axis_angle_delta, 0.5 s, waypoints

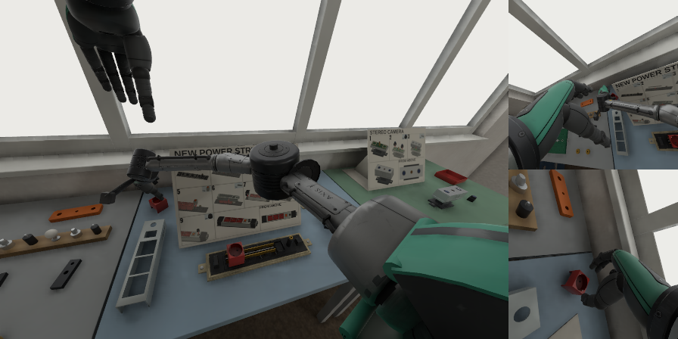R 700 -49 73, 14 -31 -94, 92 40 0, 55, tips 15 12 124, 24 81 125, 6 82 125, -10 40 66, -22 39 60. L 492 -73 425, 0 0 -100, -100 0 0, 96, tips 15 12 123, 21 -106 124, 4 -106 125, -13 -107 122, -28 -104 102. Base. Camera 145 -52 508, 66 -51 -55, -57 -82 9

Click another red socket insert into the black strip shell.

right position: -0.5 -0.1 -3.4; rotation: 0.39 -0.26 -0.89 1.1; gripper: 5.5; thumb: -0.1 0.0 0.0; index: 0.0 0.0 0.0; middle: 0.0 -0.1 0.0; ring: 0.0 0.0 0.0; little: 0.0 0.0 0.0
left position: 0.0 0.0 0.0
base: 0.0 0.0 0.0
